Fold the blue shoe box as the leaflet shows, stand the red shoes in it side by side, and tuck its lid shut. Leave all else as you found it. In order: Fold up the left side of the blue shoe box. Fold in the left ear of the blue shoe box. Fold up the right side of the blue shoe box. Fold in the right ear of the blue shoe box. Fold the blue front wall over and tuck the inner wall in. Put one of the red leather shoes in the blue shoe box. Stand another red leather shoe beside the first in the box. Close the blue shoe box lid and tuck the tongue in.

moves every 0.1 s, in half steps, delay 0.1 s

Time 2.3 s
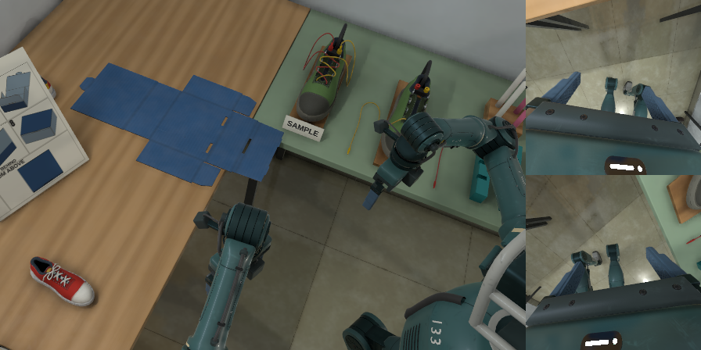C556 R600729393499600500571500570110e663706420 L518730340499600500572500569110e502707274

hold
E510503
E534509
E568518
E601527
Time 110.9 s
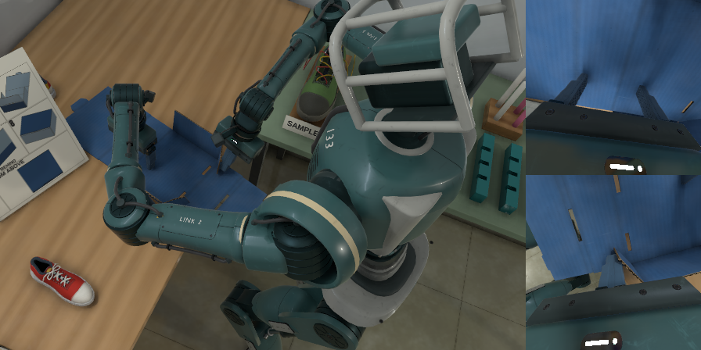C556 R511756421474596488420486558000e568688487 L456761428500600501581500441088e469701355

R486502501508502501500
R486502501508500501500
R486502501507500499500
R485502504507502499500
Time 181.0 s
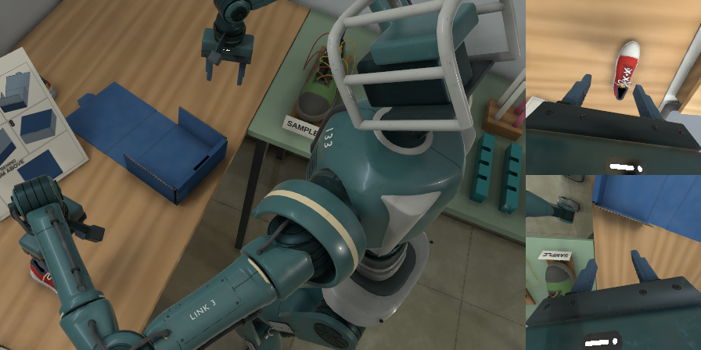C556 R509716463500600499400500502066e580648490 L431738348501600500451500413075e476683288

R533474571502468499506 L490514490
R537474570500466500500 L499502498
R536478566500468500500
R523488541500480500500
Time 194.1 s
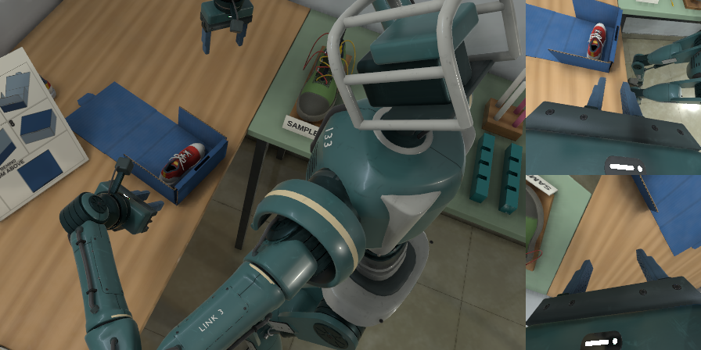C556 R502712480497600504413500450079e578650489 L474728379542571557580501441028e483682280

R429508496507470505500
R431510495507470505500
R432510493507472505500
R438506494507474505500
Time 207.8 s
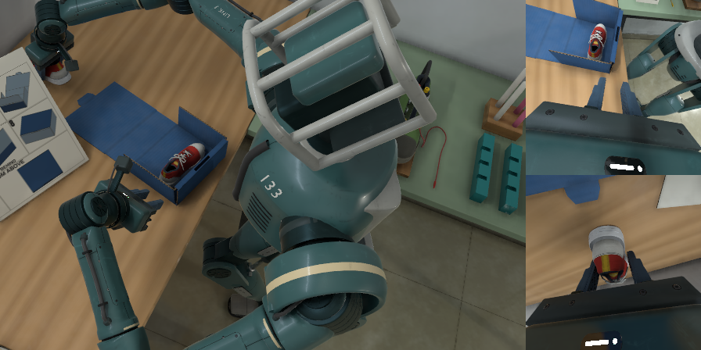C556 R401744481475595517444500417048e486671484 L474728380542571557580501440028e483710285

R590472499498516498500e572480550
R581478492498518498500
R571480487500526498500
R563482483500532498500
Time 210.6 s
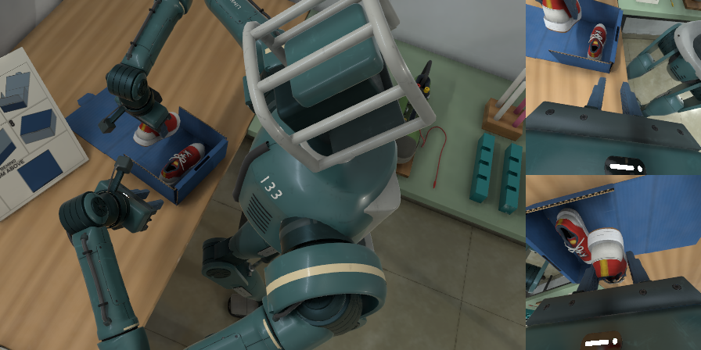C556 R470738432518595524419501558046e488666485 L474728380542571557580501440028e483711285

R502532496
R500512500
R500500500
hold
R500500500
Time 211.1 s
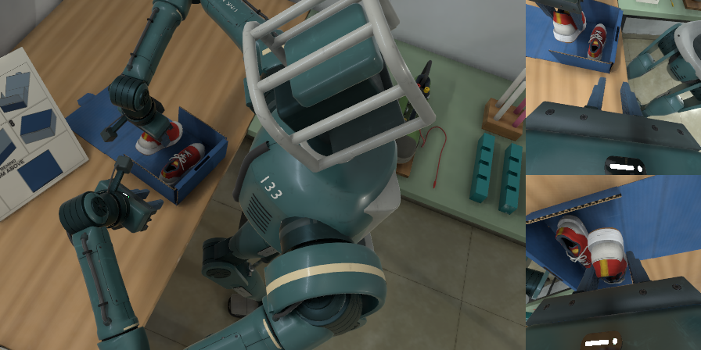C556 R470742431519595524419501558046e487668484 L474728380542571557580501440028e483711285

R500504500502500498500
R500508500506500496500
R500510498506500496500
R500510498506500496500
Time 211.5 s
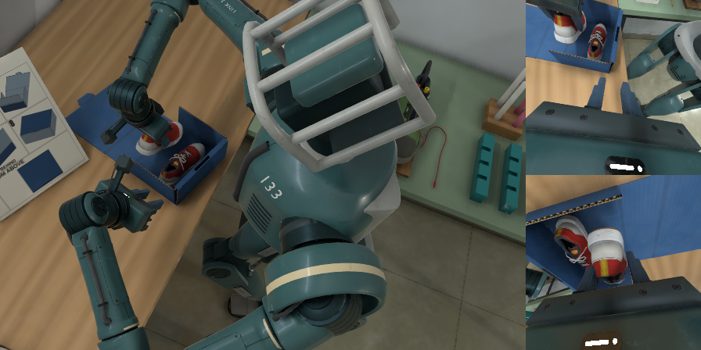C556 R470744431520594526419501558046e485668482 L474728380542571557580501440028e483711285

R500510500506500496500
R500510500506500496500
R500512500506500496500
R500512500506500496500
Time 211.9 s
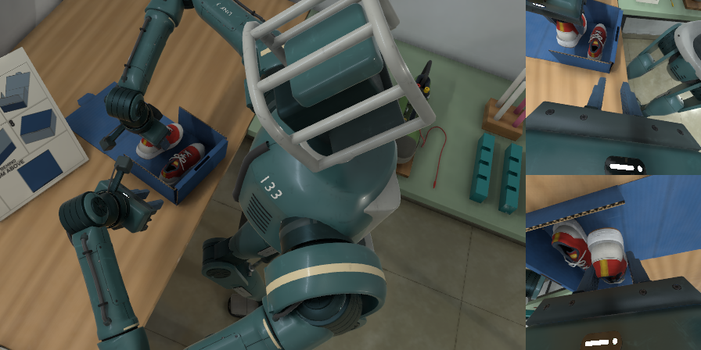C556 R470746431523592531419500559046e482669480 L474728380542571557580501440028e483711285

R500510500506500496500
R500510500504500496500
R500510500504500496500
R500510500
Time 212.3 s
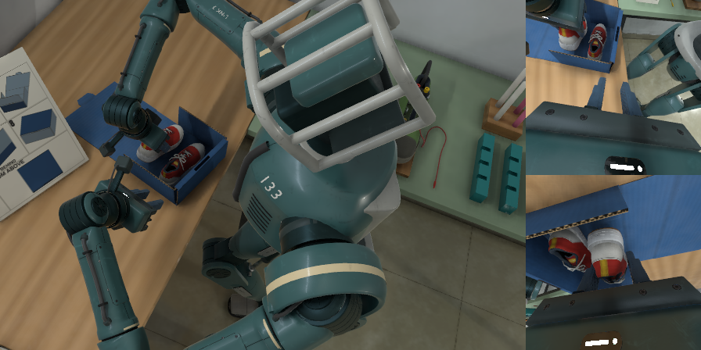C556 R470748431525590534419500559046e480670477 L474728380542571557580501440028e483711285

R500510500502500498500
R500512500502500498500e491498489
R500512500502500498500
R500510500502500498500
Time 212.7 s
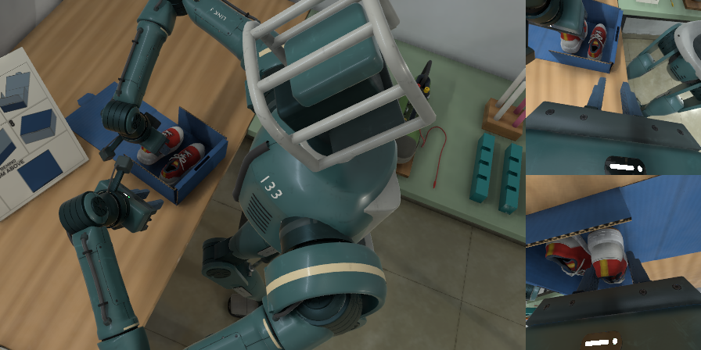C556 R470751431526590536419500559046e478670476 L474728380542571557580501440028e483710285

R500512500502500498500
R498512500
R500510500502500500500
R500510500
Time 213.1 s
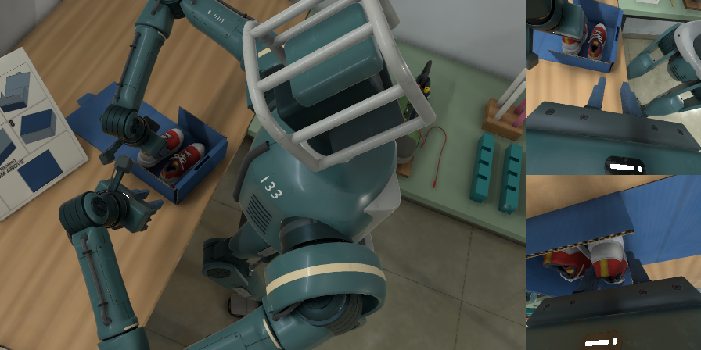C556 R470753431527589537419500559046e477672474 L474728380542571557580501440028e483710285

R500510500
R500512502
R500514502
R500514500
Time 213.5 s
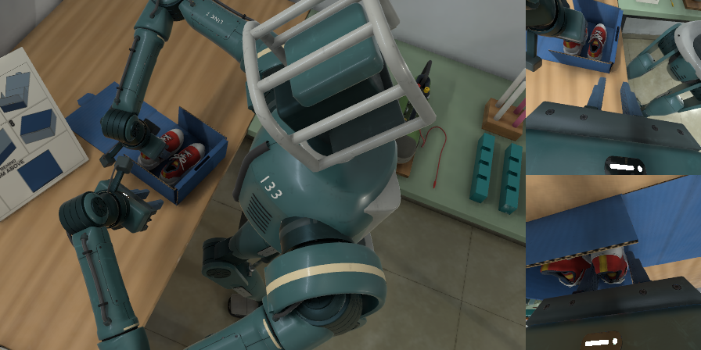C556 R470756431527589537419500559046e476673474 L474728380542571557580501440028e483710285

R500512500
R500512500
R500500500500500500494
hold
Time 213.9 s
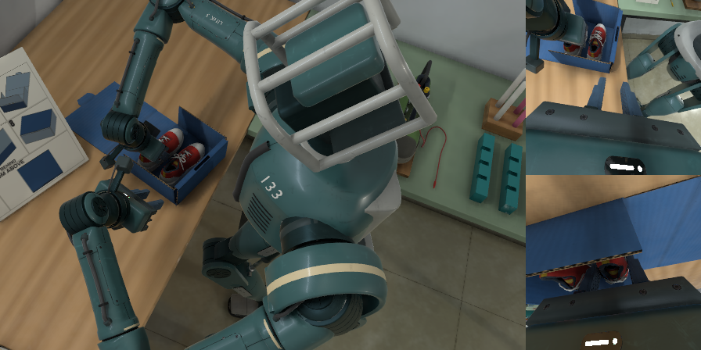C556 R470757431527589537419500559043e476674473 L474728380542571557580501440028e483710285

hold
hold
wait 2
R500500500500500500515
R500500502500500500512
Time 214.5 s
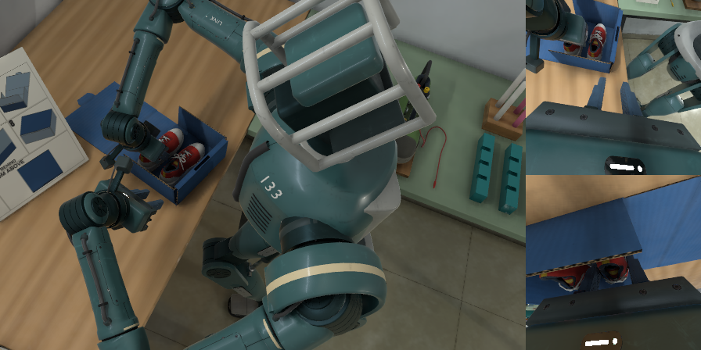C556 R470757431527589537419500559043e476674473 L474728380542571557580501440028e483710285

hold
hold
R500498498
R496486494498500500500
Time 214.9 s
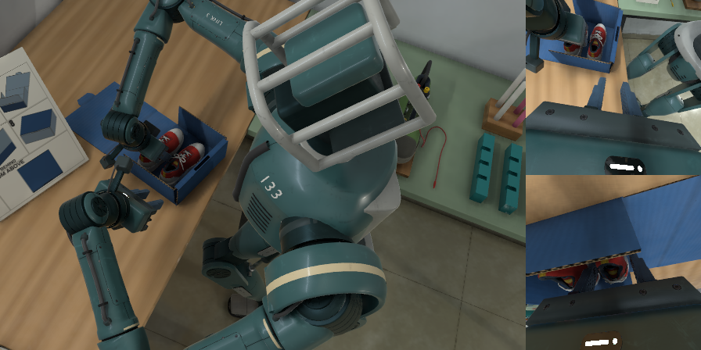C556 R470757431527589537419500559055e476674474 L474728380542571557580501440028e483710285

R493468489496498502500
R493454489494500504500
R493446491492500505500
R494438498489500507500
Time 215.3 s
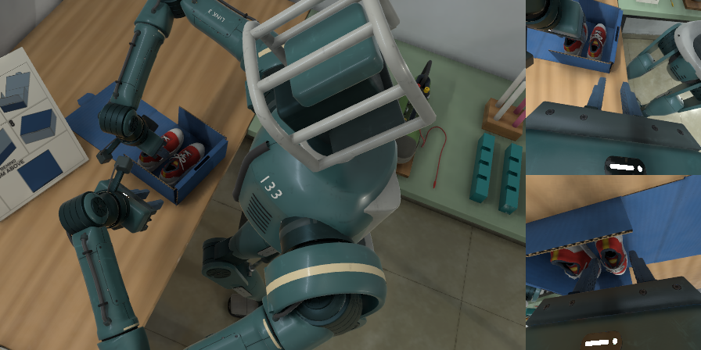C556 R469748429525591534419501558055e478670476 L474728380542571557580501440028e483710285

R494432500485500509500
R496452500489500507500
R500482500496500504500
hold
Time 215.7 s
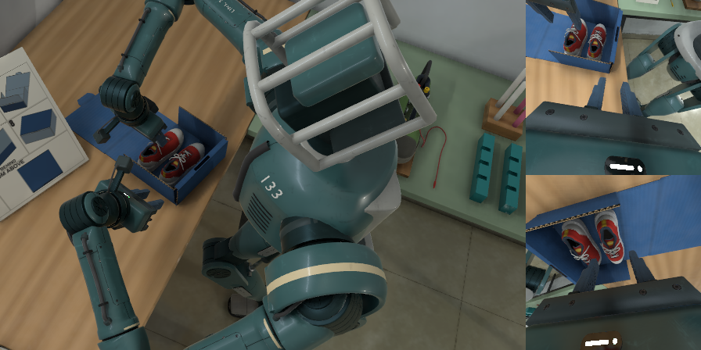C556 R468738429520594527419501558055e484666481 L474728380542571557580501440028e483710285

hold
R478492522492500499500 L509506513
R459484545484502501503 L516512525502500502500
R452484557482502501500e549496538 L522514534504500504500
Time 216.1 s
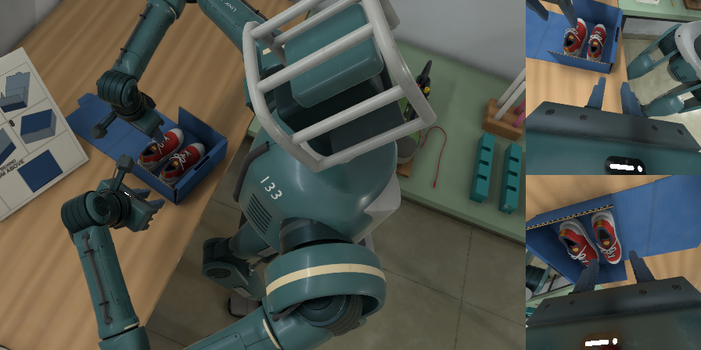C556 R464737434520596521419504559058e488667485 L475730382542570557580501440028e483711286

R452488553482500501493 L522514532
R448490552482500503500 L520516530502500502500
R448494552482502503496 L520518530502500502500
R450498554482502499500 L520522528502498502500
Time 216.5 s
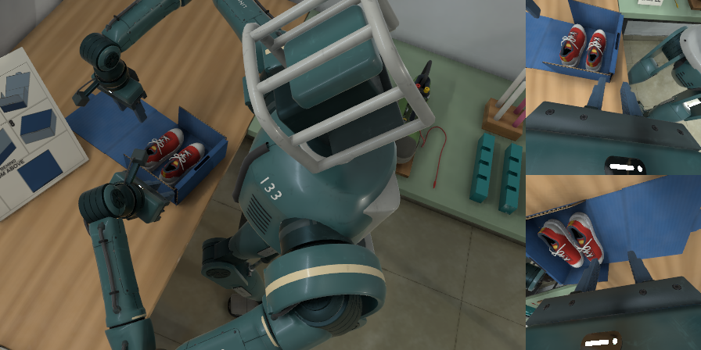C556 R453735445520598508419512558049e496667490 L480733389540571559580504440028e483715290

R448500554482502499500 L520522526504498502500
R446502550484502497500 L518520525502500502500
R448506548484502495495 L516520525
R446508546484502495500 L514522525
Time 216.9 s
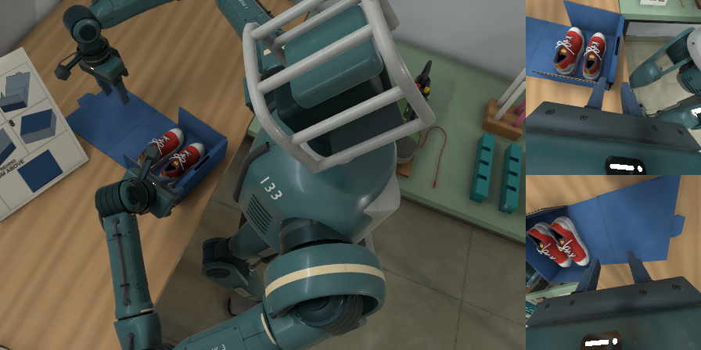C556 R442735456523597495421522557044e495669490 L483737395539570560580506441028e484717293

R444512546484502497500 L516526525
R447512542486502497500e462504475 L516526523
R447512542486502495494 L514528521
R443514542488502495500 L514530521
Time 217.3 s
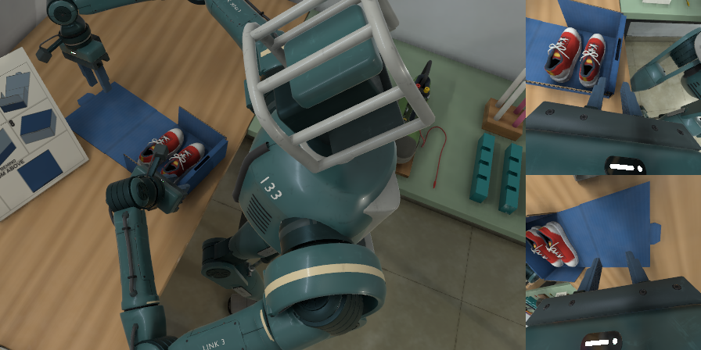C556 R430737465527595483423532555038e488671485 L487743400539570560580506441028e485720297

R447518540490502495496 L514530521
R453522537492502495500 L515528519
R462524529 L509524515
R468522524500500498500 L507520511
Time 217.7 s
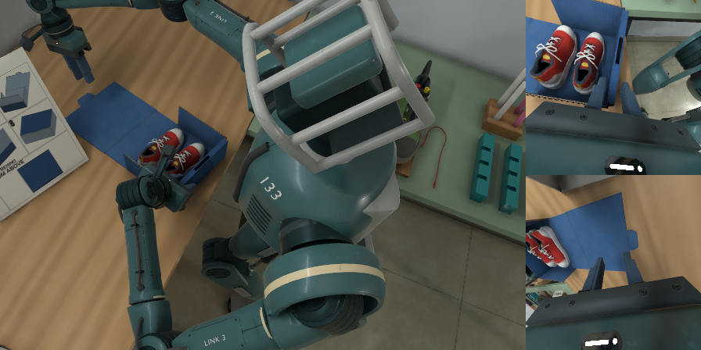C556 R420742472530593477425538554034e476676473 L489749404539570560580506441028e487723300

R479514514500500498500 L506512506
L502504502
hold
hold
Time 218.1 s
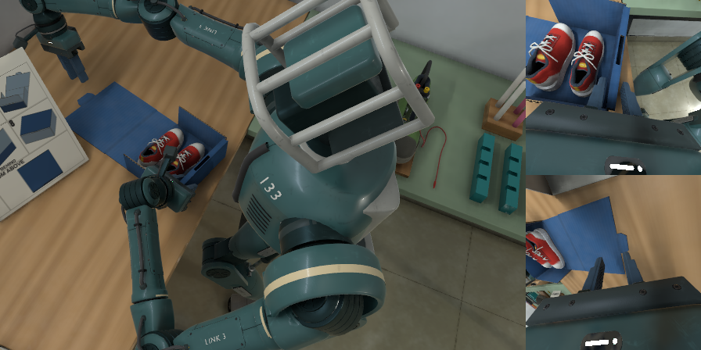C556 R417743474531592477425538554034e471680466 L490751405539570560580506441028e487724301

L500500500500500500472
R500500500
hold
hold
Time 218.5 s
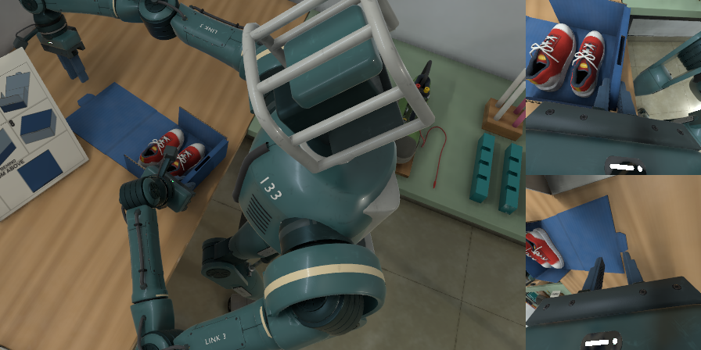C556 R417743474531592477425538554034e471680467 L490751405539570560580506441014e487724301

hold
L500500500504500504500
L502500500506500506500
L502500498506500506500
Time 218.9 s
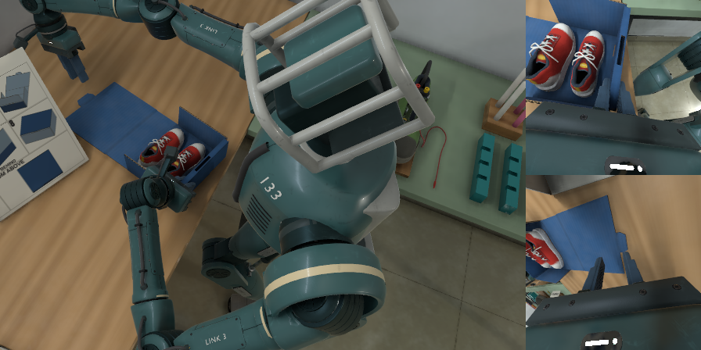C556 R417743474531592477425538554034e471680467 L490751405538570560580508441013e488724300

L502500498506500506500
L502500498505500508500
L502500498507500509500
L502500498505500508500
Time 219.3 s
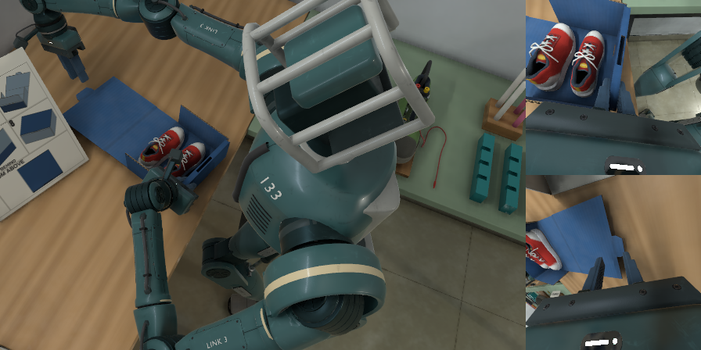C556 R417743474531592477425538554034e471680467 L491751404534570563580514441013e489725298

L502500498506500506500
hold
hold
hold
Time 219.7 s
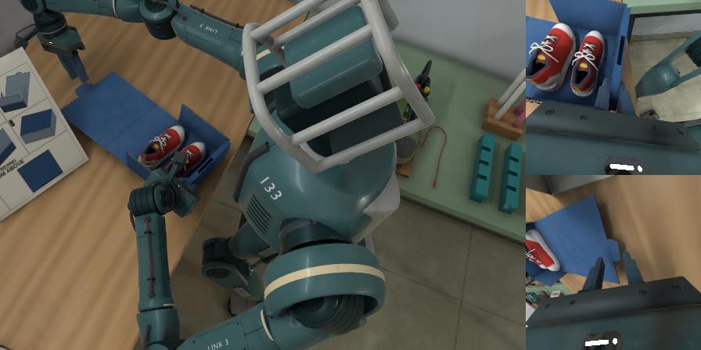C556 R417743474531592477425538554034e471680467 L491751404532569564579517442013e489725297

R502512496
R505522492
R507528492500498502500
R507528492
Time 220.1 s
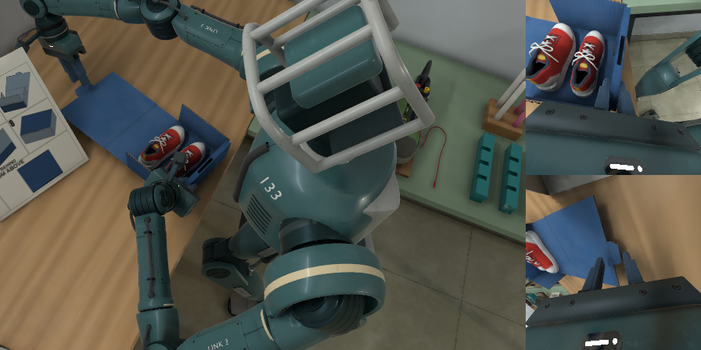C556 R418747473530593477424538553034e473681468 L491751404532569564579517442013e489725297

R509528493
R509526493
R506516496
hold
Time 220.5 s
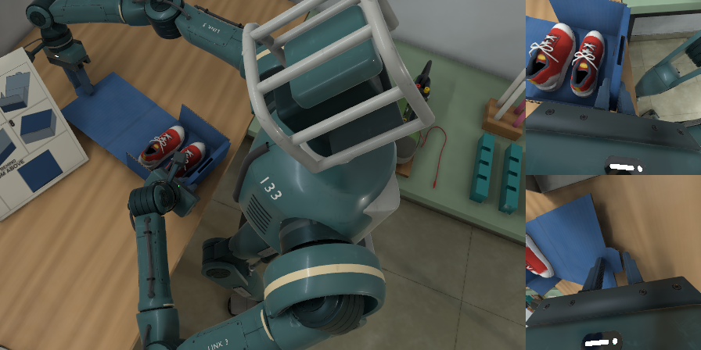C556 R420752472530593477424538553034e474682471 L491751404532569564579517442013e489725297

hold
R500498502502500498494
R498498504502500498489
R496496504
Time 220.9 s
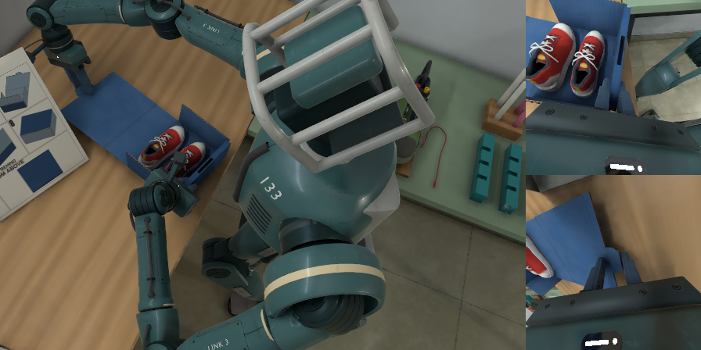C556 R419752472531593478424538554023e474683470 L491751404532569564579517442013e489725297

R498496504500500500494
R498494502
R498494500500500500495 L500498500502500502500
R498494500
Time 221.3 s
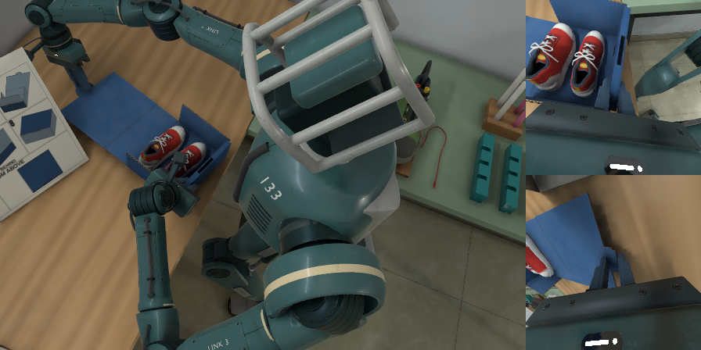C556 R419751473531593478424538554015e473682469 L491751404532570564579517442013e489725297

R498494500500500500496
R500494500
R502494500500500500497
R502492498
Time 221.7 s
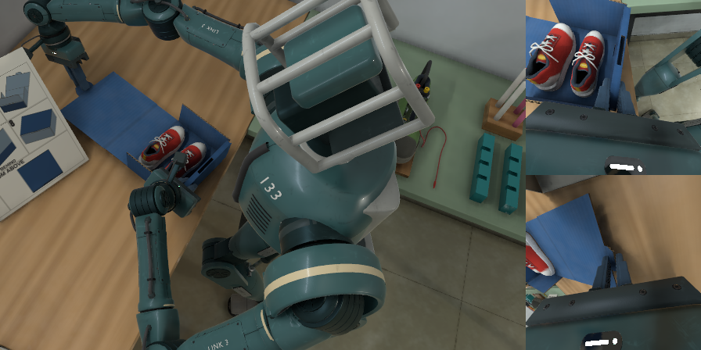C556 R419750472531593478424538553008e473682469 L491751404532570564579517442013e489725297

R502490498500500500497
R504492496e505486508
R504494498
R504494498500500500504
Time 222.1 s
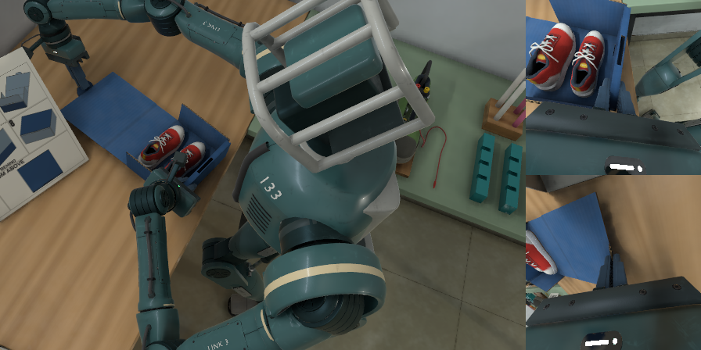C556 R420748472531593478424538553003e474679471 L491751404532570564579518442013e489725297

R502496498500500500500 L500500500
R498502500 L500500500500500500500
hold
R500502500
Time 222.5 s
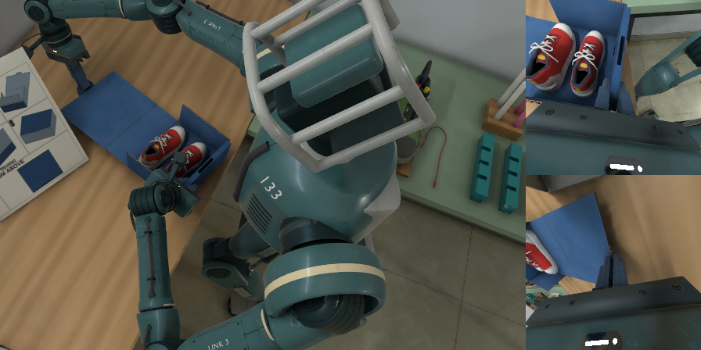C556 R420748472531592478424538553004e474680471 L491751404532570564580517442013e489725297

hold
hold
R502500496500500500495
R504500494502502502500
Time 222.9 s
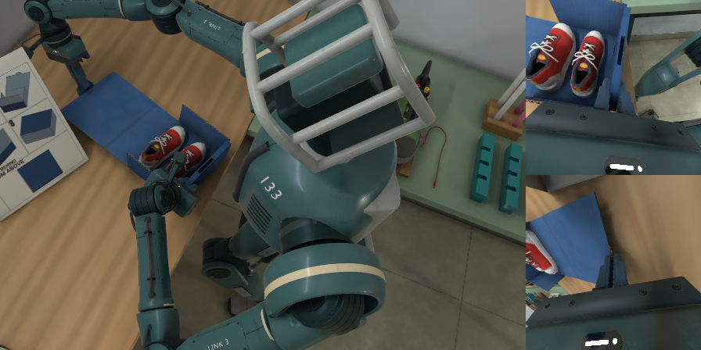C556 R420748472531593478424538553004e475679471 L491751404532570564580517442013e489725297

R506500494509502513500
R506502494516500523500
R508502495520500530500
R508502495522500530500
